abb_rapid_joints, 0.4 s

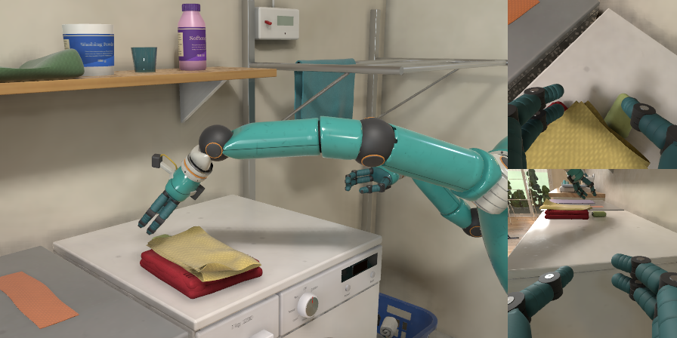R joints 64 15 -21 116 60 -60 68, 472 150 922, 20 96 -17, 98 -19 8, 39, tips 0 -28 145, 12 28 146, -12 28 147. L joints -22 122 20 42 -31 45 -97, 574 761 954, 63 23 -74, 52 -84 18, 60, tips 0 39 146, 12 -37 147, -12 -38 147. Torso joints 333. Camera -362 1394 1317, 69 -69 -23, -71 -71 0
T_ROB_R: MoveAbsJ [64.1,14.5,-20.8,116.2,60.0,-60.2,67.6], vmax, fine, tool0;
T_ROB_R: g_MoveTo 39.1;
T_ROB_R: Set_thumb [0.0,-28.4,145.0];
T_ROB_R: Set_index [11.5,27.6,146.3];
T_ROB_R: Set_middle [-11.5,27.9,146.6];
T_ROB_L: MoveAbsJ [-21.9,122.1,20.2,41.9,-31.4,45.2,-97.3], vmax, fine, tool0;
T_ROB_L: g_MoveTo 59.9;
T_ROB_L: Set_thumb [0.0,39.4,145.9];
T_ROB_L: Set_index [11.5,-37.3,147.1];
T_ROB_L: Set_middle [-11.5,-37.8,146.8];
Set_torso [332.5];

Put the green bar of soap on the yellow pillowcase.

T_ROB_R: MoveAbsJ [64.0,14.6,-20.7,116.2,60.1,-60.2,67.6], vmax, fine, tool0;
T_ROB_R: g_MoveTo 39.0;
T_ROB_R: Set_thumb [0.0,-28.5,145.0];
T_ROB_R: Set_index [11.5,26.8,146.2];
T_ROB_R: Set_middle [-11.5,27.1,146.5];
T_ROB_L: MoveAbsJ [-22.1,123.2,20.5,41.3,-31.6,46.6,-99.4], vmax, fine, tool0;
T_ROB_L: g_MoveTo 62.8;
T_ROB_L: Set_thumb [0.0,39.6,146.0];
T_ROB_L: Set_index [11.5,-39.3,147.1];
T_ROB_L: Set_middle [-11.5,-39.8,146.9];
